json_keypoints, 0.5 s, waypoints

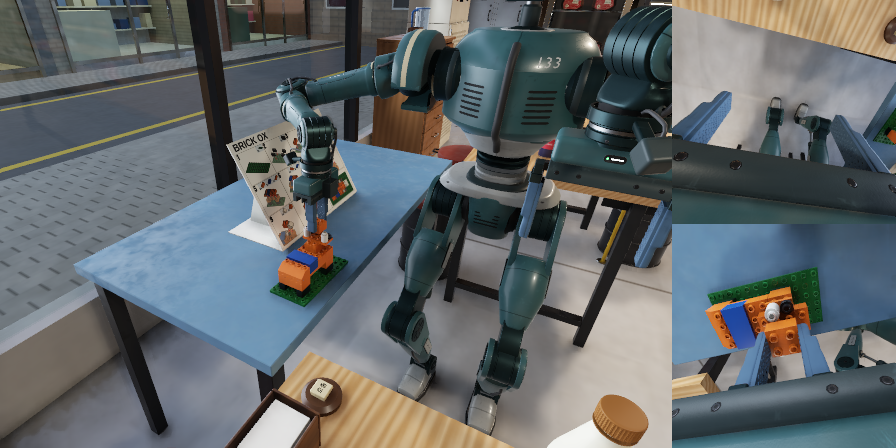R 352 -310 133, 1 0 -100, -100 1 -1, 30. L 512 169 332, 0 0 -100, 0 -100 0, 110. Base. Camera 991 117 575, -74 -44 -50, -51 86 0
{"right": {"points": [351.8, -309.4, 253.1, 377.7, -309.9, 133.3, 327.2, -309.5, 133.0]}, "left": {"points": [512.0, 168.8, 452.0, 512.0, 103.8, 332.0, 512.0, 233.8, 332.0]}, "base": [0.0, 0.0, 0.000]}

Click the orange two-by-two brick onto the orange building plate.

{"right": {"points": [351.3, -309.2, 249.8, 362.5, -309.6, 129.9, 341.6, -309.5, 129.7]}}
